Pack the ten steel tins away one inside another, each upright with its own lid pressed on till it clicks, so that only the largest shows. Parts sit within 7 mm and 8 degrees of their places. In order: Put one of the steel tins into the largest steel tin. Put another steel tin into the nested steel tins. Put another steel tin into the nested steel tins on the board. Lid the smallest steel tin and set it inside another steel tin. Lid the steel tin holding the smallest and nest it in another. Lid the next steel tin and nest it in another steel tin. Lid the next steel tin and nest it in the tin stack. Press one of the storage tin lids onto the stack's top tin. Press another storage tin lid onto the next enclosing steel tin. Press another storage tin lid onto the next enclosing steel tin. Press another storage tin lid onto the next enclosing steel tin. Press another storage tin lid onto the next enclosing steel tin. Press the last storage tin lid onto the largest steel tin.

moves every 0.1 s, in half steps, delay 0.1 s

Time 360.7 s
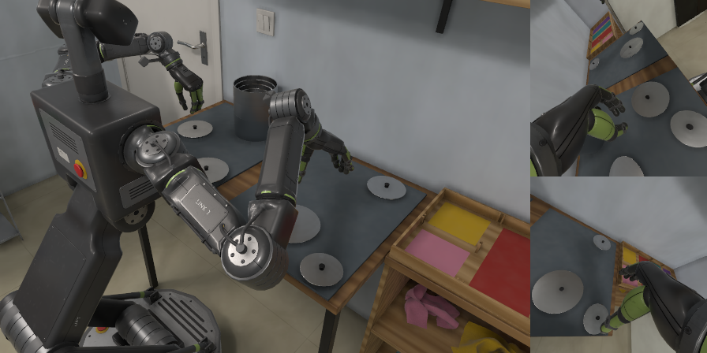C537 R535638439499600500586500551096t515488623i521606624m504606625r487607622l472604602e499626361 L440657552500600501415500552018t515470624i524436625m507436625r490460566l479461559e347622573

L427570453499534502500
L434570454499532502500
L444566459498526501500
L452562469500522500500
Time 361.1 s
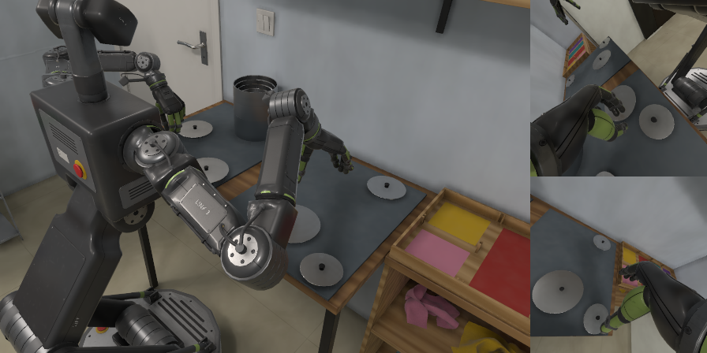C537 R535637439500600500586500551096t515488623i521606624m504606625r487607622l472604602e499626361 L424672541500600501431499572018t515470624i524436625m507436625r490460566l479461559e336627569

L470558481500516500500
L487556491500512500500
L497548497
L498536501
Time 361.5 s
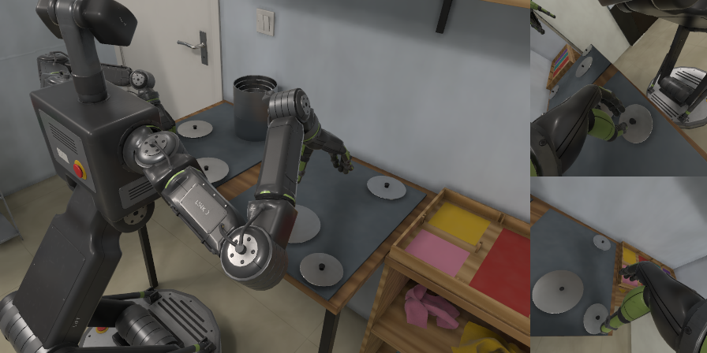C537 R535637438500600500586500551096t515488623i521606624m504606625r487607622l472604602e499626361 L417687536500600501442500581018t515470624i524436625m507436625r490460566l479461559e332631567

L498520501
L498506501500500500500
hold
hold
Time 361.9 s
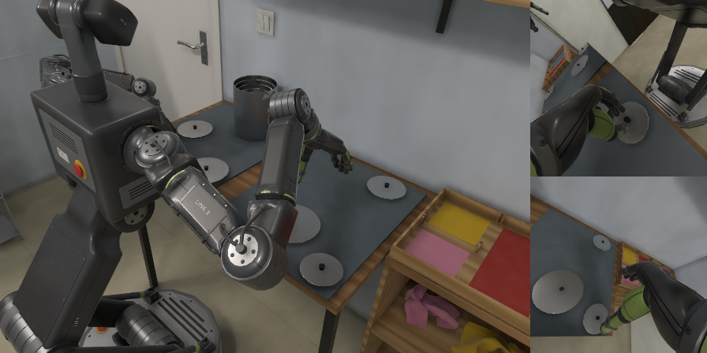C537 R535638439500600500586500551096t515488623i521606624m504606625r487607622l472604602e499626361 L417691536500600501442500581018t515470624i524436625m507436625r490460566l479461559e332631566

hold
hold
hold
L502500501
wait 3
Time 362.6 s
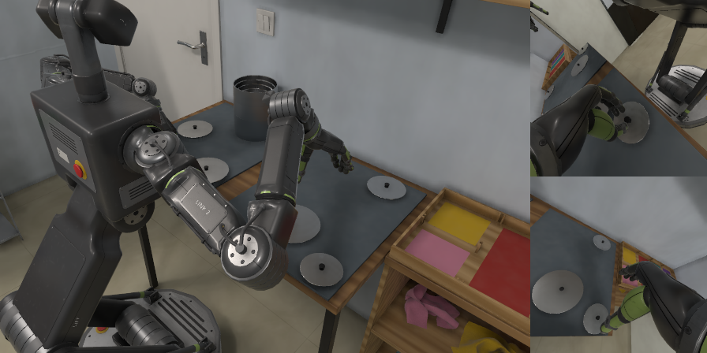C537 R535638439500600500586500551096t515488623i521606624m504606625r487607622l472604602e499626361 L418691536500600501442500581018t515470624i524436625m507436625r490460566l479461559e333632567

L502510501498500501500
L504522501
L504528499
L501526498e511500503
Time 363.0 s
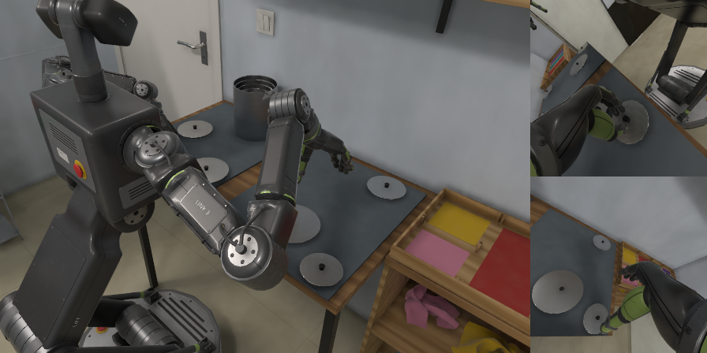C537 R535638439500600500586500551096t515488623i521606624m504606625r487607622l472604602e499626361 L418694536500600500442500581018t515470624i524436625m507436625r490460566l479461559e334633567

L500520500e507500502
L501512502500500500500
L500510500
L499508498
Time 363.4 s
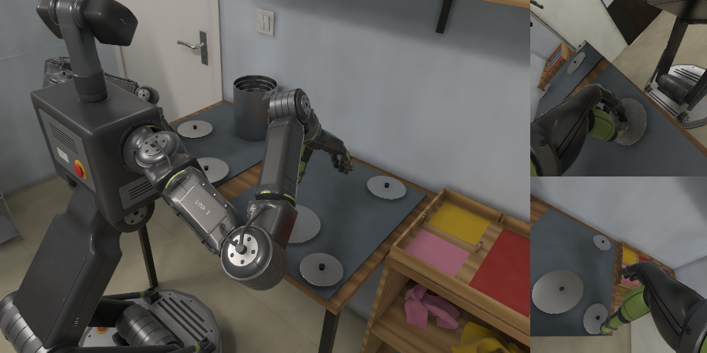C537 R535638438500600500586500551096t515488623i521606624m504606625r487607622l472604602e499626361 L419697536500600500442500581019t515470624i524436625m507436625r490460566l479461559e335633567

L499510498
L500510500
hold
Lm499500500
Lt500495500i500504500m499505500
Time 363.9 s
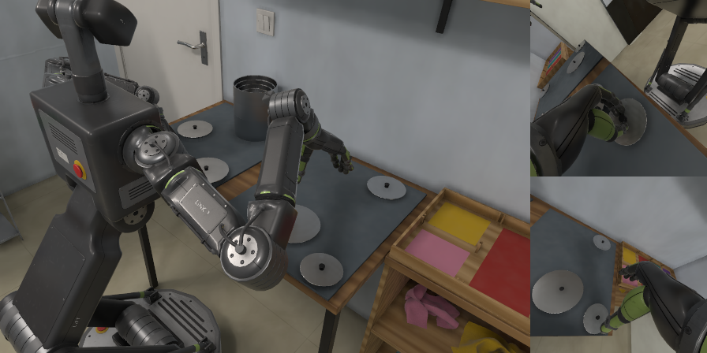C537 R535638438500600500586500551096t515488623i521606624m504606625r487607622l472604602e499626361 L419698536499600500442499581019t515470624i524436625m507436625r490460566l479461559e335634568

Lm500505500
Lt500494500i500505500m500505500
Lt500493499i500505500m500505500
L499508498t500493499i500505500m500505500
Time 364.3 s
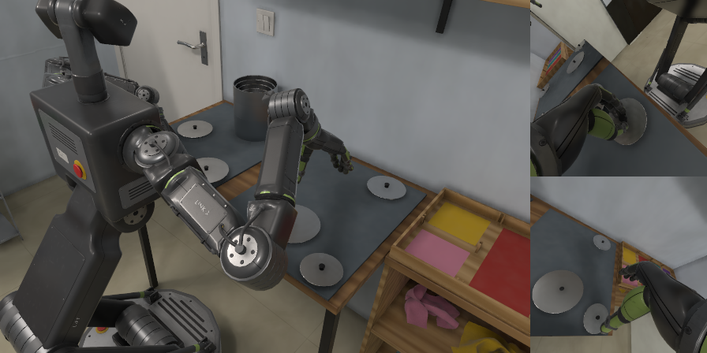C537 R535637438500600500586500551096t515488623i521606624m504606625r487607622l472604602e499626361 L419697536499600501442499581013t515469625i524440625m506442625r490460566l479461559e335634568

L499506498t500492499i499500500m500505500
Lt500491499m500505500
L500504500t500490499m500500499
L500502500t500489499m500500499
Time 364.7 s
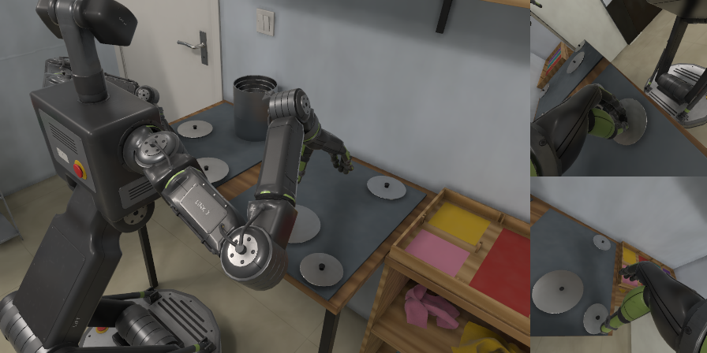C537 R535638438500600500586500551096t515488623i521606624m504606625r487607622l472604602e499626361 L419697536499600500442499581011t515469626i523440626m506446626r490460566l479461559e335633568

L500500500t500492497i500503499m500504498
L501498498t501486495i500506498m500508497r500500498l500499499
L501494498t501482493i499510496m499511495r500500497l500500497
L500490500t502480493i498511496m499511495r500500497
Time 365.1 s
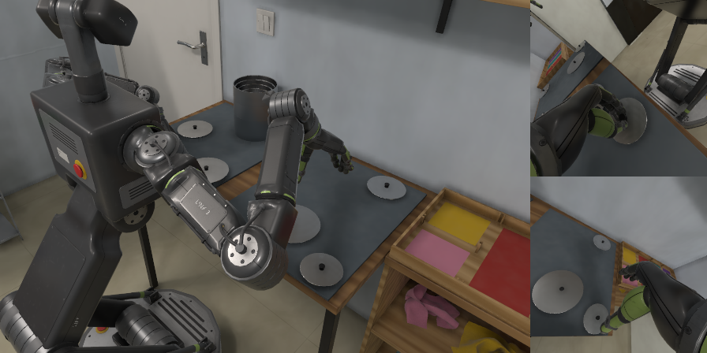C537 R535638439500600500586500551096t515488623i521606624m504606625r487607622l472604602e499626361 L419697536499600500442500581006t515465625i524440626m507447625r490460565l479461559e335634568

L500486500m499508496r500500497l501500497
L500480500i497513495m500502499r500500497
L499466502i497512496m500499501r500500497l501499498
L499452504
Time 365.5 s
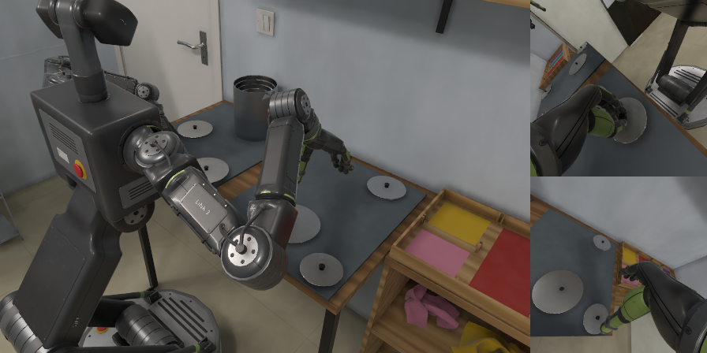C537 R535638439500600500586500551096t515488623i521606624m504606625r487607622l472604602e499626361 L419694536500600500442500581001t515463624i524439626m506453623r490460561l479461555e335633568

L506444509500496500500r500499497l500500498
L517442516500490500500
L532434527500482500500r500499498l500500498
L547426537500478500500
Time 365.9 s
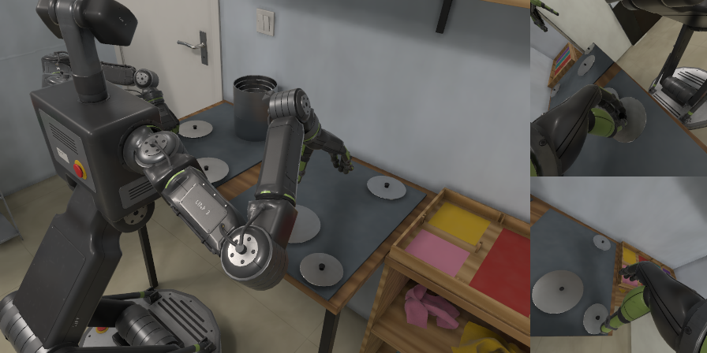C537 R535637438500600500586500551096t515488623i521606624m504606625r487607622l472604602e499626361 L421682538500600500438500578001t515462624i524438626m506453623r490459558l479460553e335630568

L554422546500474500500r499499498l500499499
L557422549500472500500e536478517
L560428554500470500500e542474518
L565438557500468500500i498514495m500499501r500498499l500499499
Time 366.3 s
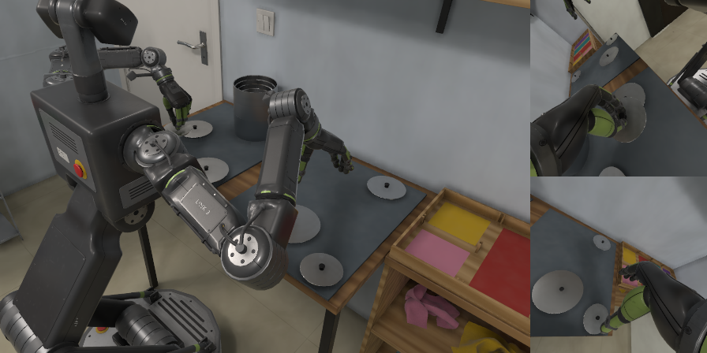C537 R535637439500600500586500551096t515488623i521606624m504606625r487607622l472604602e499626361 L433665548500600500424500564001t515462624i524438626m506453623r490459556l479459552e341626571

L572446561500466500500
L575448563500464500500
L575450563500462500500i496516494
L577452562502460499500e560470509
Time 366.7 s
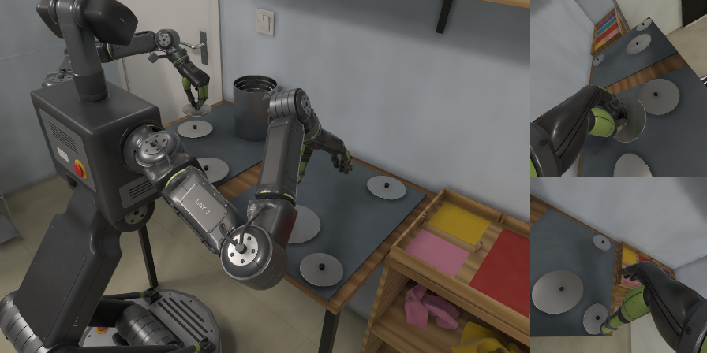C537 R535638439500600500586500551096t515488623i521606624m504606625r487607622l472604602e499625360 L449654562499600499410500543001t515462624i525439626m505452624r490457556l478459551e353622575

L579452562502462499500
L581450563502462499500i498514495m501498501
L579450564502462499500
L577452564502464499500
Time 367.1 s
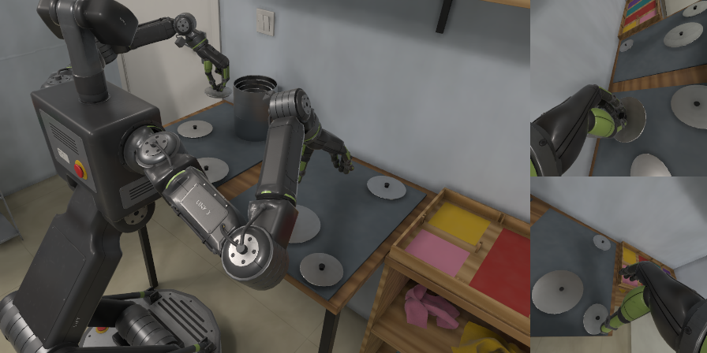C537 R535638439500600500586500551096t515488623i521606624m504606625r487607622l472604602e499626361 L466643575499600499401499515001t515462624i525439626m506452624r490457556l478459551e369616577

L575454563502466499500
L570458562504468499500e578466483
L560468552504474499500i496515494e565470480
L551480544501480498500e559478480
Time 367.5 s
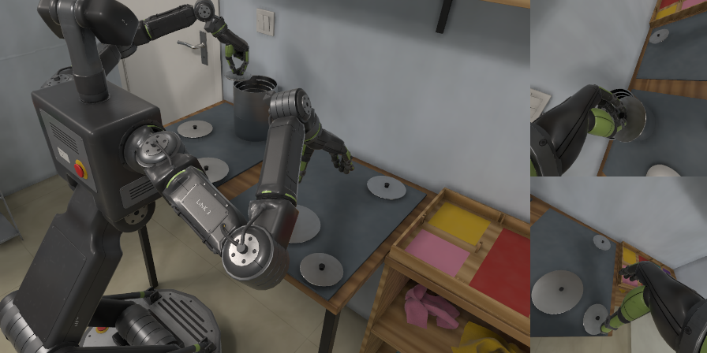C537 R535638439500600500586500551096t515488623i521606624m504606625r487607622l472604602e499626361 L482634588499600499400499491001t515461624i525439626m506452624r490457556l478459551e386609574

L548502539501482498500
L548516539502484499500t503485495m500498502
L543530536502486499500
L535536532502488499500
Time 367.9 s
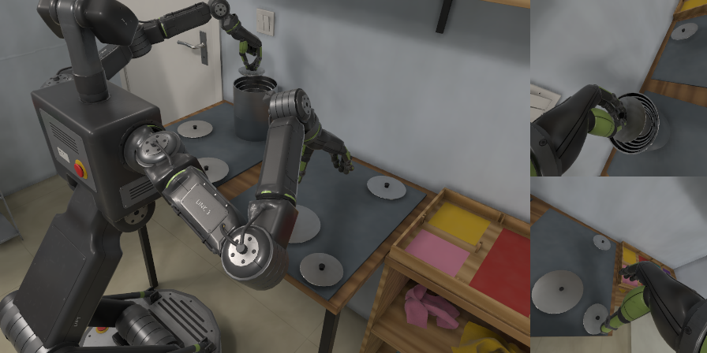C537 R535638439500600500586500551096t515488623i521606624m504606625r487607622l472604602e499626360 L493635597499600499402499478001t515461624i525439626m506452624r490457556l478459551e399606570

L518538520
L504534507502496499500
L496520501
hold
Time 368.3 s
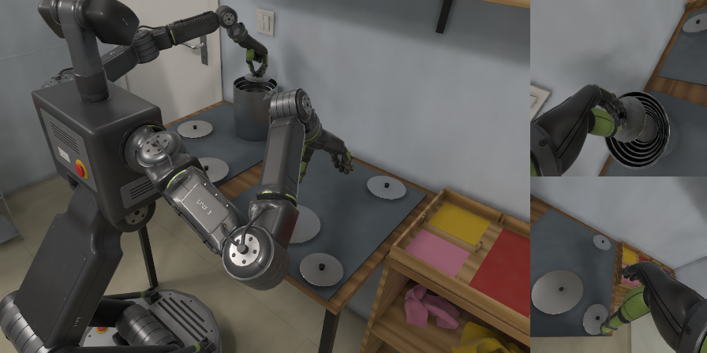C537 R535638439500600500586500551096t515488623i521606624m504606625r487607622l472604602e499626360 L497643600499600499404499473001t515461624i525439626m506452625r490457556l478459551e405610568

hold
L498498499
hold
hold
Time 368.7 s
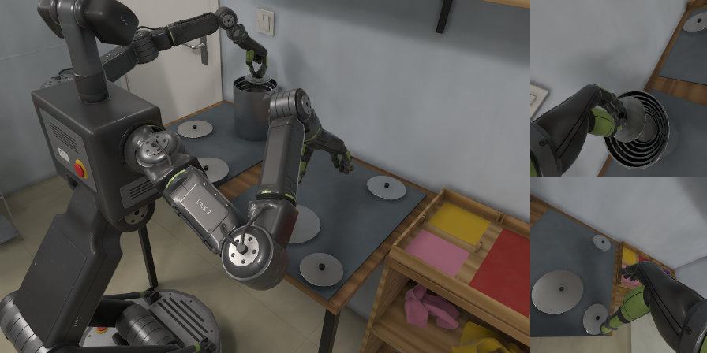C537 R535638439500600500586500551096t515488623i521606624m504606625r487607622l472604602e499626360 L497643600499600500404499473001t515461624i525439626m506452625r490457556l478459551e405610568

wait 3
L494496500
Lt504485495m500498501
hold
L498498499
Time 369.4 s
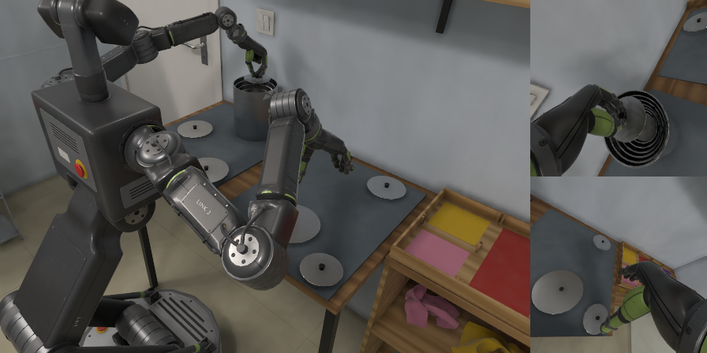C537 R535638439499600500586500551096t515488623i521606624m504606625r487607622l472604602e499626360 L496643600499600500404499473001t515461624i525439626m506452625r490457556l478459551e404610568

hold
L498500499t504489496i497512496m501497501
L492512500
L486528502t503490496
L488544503
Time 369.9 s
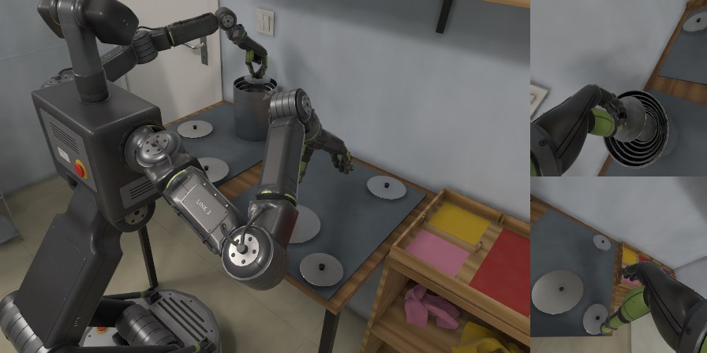C537 R535638439499600500586500551096t515488623i521606624m504606625r487607622l472604602e499626360 L496644600499600500404499474002t516462624i524438626m506451624r490457556l478459551e404611569

L494556502
L498560499e495526505
L496554499e495522505
L496540499e495518503
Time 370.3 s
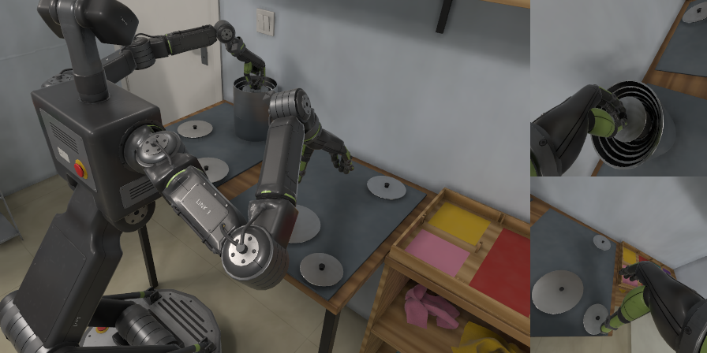C537 R535638439500600500586500551096t515488623i521606624m504606625r487607622l472604602e499626360 L495656600499600500404499474002t517462624i524438626m506451624r490457556l478459551e401617570

L496530501
L498520501
L498518499
L500510500
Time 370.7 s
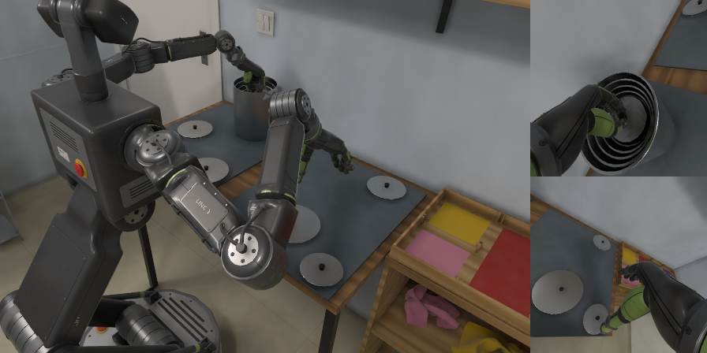C537 R535638439500600500586500551096t515488623i521606624m504606625r487607622l472604602e499625360 L495664601499600500404499474002t517462624i524438626m506451624r490457556l478459551e400620571

L501506502
L500504500t501490497
L500504500
L499506498
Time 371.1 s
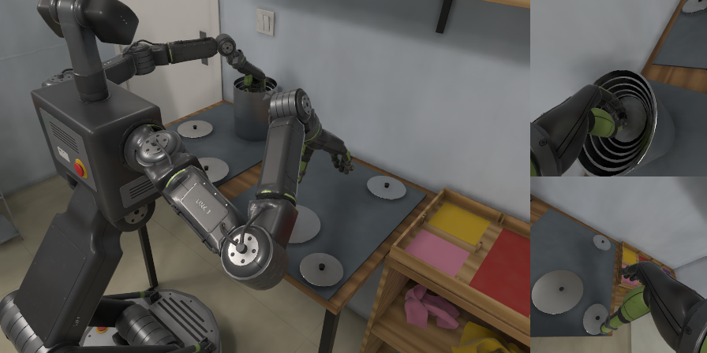C537 R535638439499600500586500551096t515488623i521606624m504606625r487607622l472604602e499625360 L495666601499600500404499474002t516462624i524438626m506451624r490457556l478459551e401621571

L498508499
L498510499
L498512499t501487496i497513496m500498501
Lt501486495i497514495m500499500
